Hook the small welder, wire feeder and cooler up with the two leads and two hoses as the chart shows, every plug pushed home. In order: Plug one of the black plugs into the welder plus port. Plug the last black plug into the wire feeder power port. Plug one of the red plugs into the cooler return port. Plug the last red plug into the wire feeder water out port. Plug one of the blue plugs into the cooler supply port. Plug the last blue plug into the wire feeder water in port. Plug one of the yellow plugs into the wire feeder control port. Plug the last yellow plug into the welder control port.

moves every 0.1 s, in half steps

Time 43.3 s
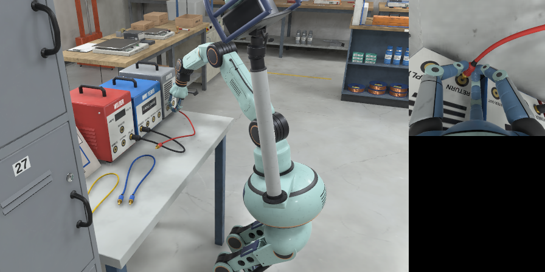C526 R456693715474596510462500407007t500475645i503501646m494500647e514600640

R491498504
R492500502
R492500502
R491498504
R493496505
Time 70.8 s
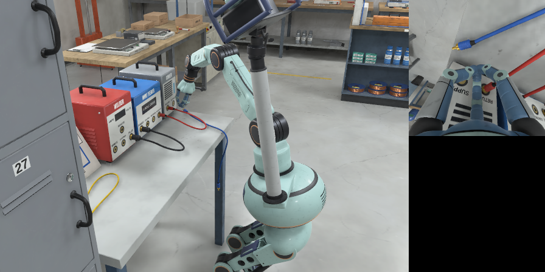C526 R465692731472595511463500407000t500495645i505503647m495503647e518606649

hold
hold
hold
hold
hold
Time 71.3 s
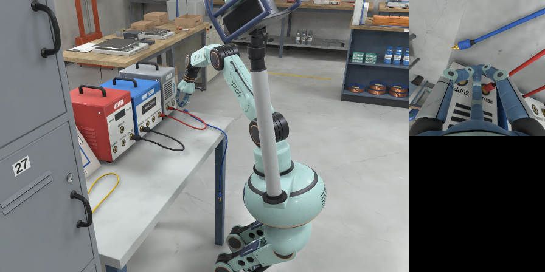C526 R465692731472595511463500407000t500495645i505503647m495503647e518606649

hold
hold
hold
hold
hold
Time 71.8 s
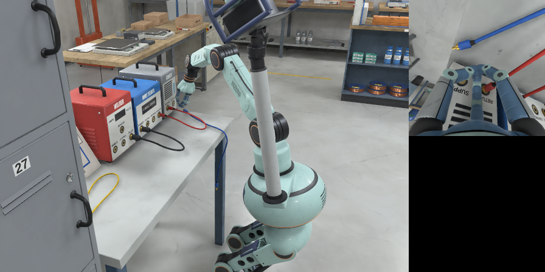C526 R465692731472595511463500407000t500495645i505503647m495503647e518606649

hold
Rt500519487i469482471m531482471
Rt500489499i501500498m500500498
Rt500487499
Rt500485500m500501499
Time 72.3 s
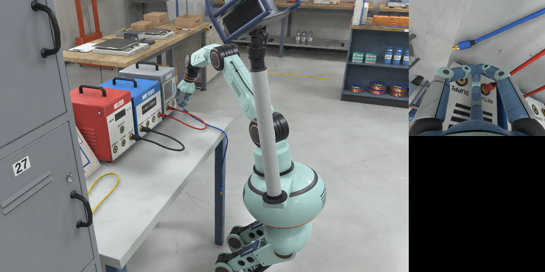C526 R465692731472595511463500407002t500487644i507502646m494502646e518606649

Rt500480502
Rt500484502
hold
hold
hold
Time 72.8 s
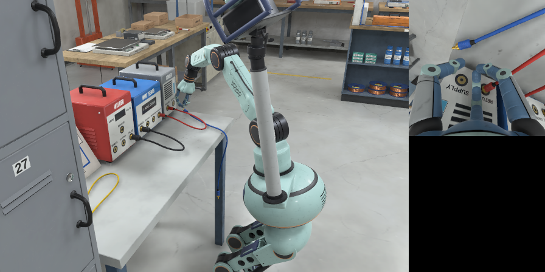C526 R465692731472595511463500407017t500467647i507503646m493503646e518606649

hold
hold
R502510508498524499500
R506520517497548498500
R506526517497562501500
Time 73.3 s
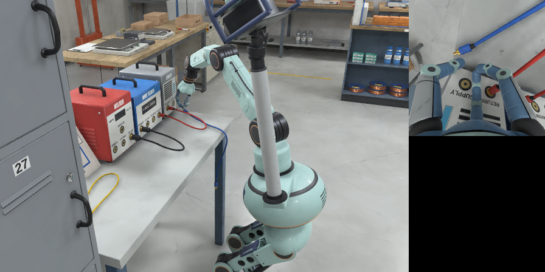C526 R466694733475596515447499415017t500466647i507503646m493503646e517607649

R506526517499568502500
R506528515499566502500
R503534511499558502500
R502532508501536503500
R503526504
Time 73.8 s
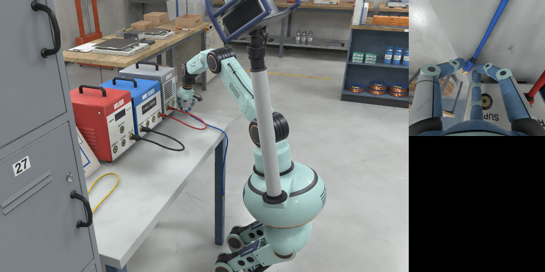C526 R467703736484596524412497453017t500466647i507503646m493503646e514609650

R502514501
hold
hold
hold
hold
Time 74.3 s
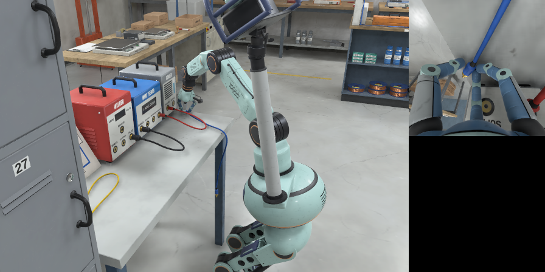C526 R467704737484595525411497454017t500466647i507503646m493503646e514610650

Rt500501499
hold
Rt500499500
Rt500499501
hold
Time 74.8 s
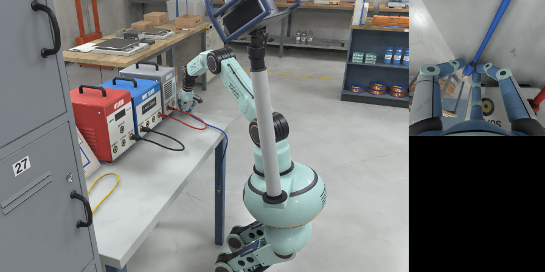C526 R467704737484595525411497454017t500466646i507503646m493503646e514610650

hold
hold
Rt500501499
R500502500
hold
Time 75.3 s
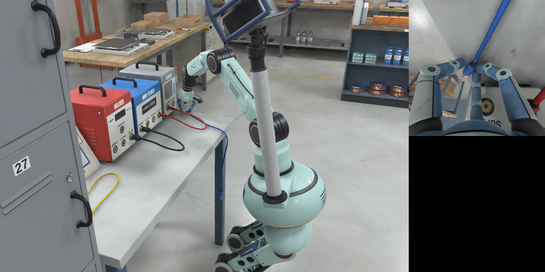C526 R467704737484595525411497454016t500467646i507503646m493503646e514610650

Rt500499500
Rt500499501
hold
hold
hold
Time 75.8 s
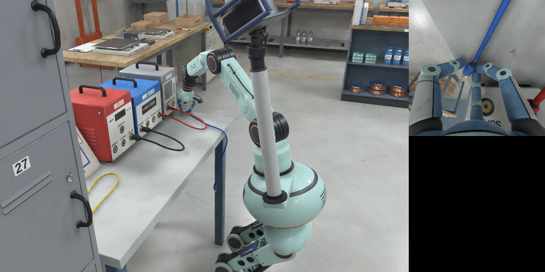C526 R467704737484595525411497454016t500467646i507503646m493503646e514610650

hold
hold
hold
hold
Rt500499500
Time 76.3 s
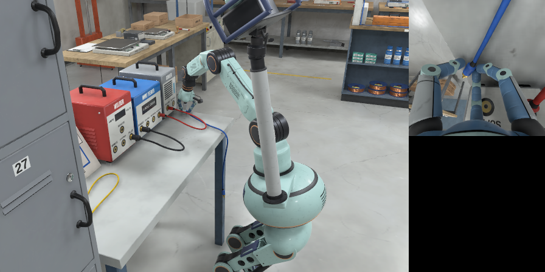C526 R467704737484595525411497454016t500467646i507503646m493503646e514610650

hold
hold
Rt500499499
Rt500504501i497499501m503499501
R499502502t500504501
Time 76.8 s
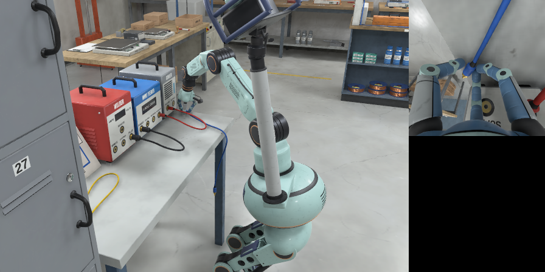C526 R467704737484595525411497454016t500467646i507503646m493503647e514610650

R499504502i497499501
Rt500506500
Rt500506499
Rt500504498i495498497m507497496
Rt500516493i479489485m523488484
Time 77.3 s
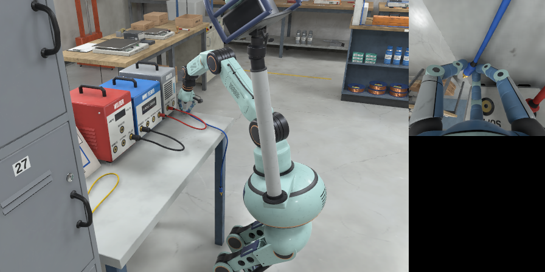C526 R468704737484595525411497454012t500472647i506502647m493503648e514610650

Rt500527486i467482469m535481467
R500498500t500533482i463479461m540479458
R501478498500498500500
R505460496500490500500t500528486i466482467m536481465
R511458492501472498500t500522490i472485476m530484474
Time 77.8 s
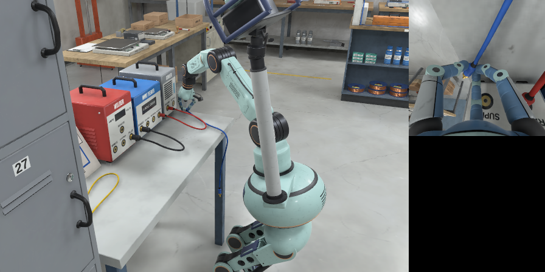C526 R468700736483595525413497451008t500475645i504502646m495501647e515608649

R518466489500456496500
R519474486498448495500t500523489i471484474m532483472
R520482481498448495500t500526487i468482469m535482467
R515486477499448497500t500529484i465481464m537480462
R507486476498452499500t500530483i464480462m538479459
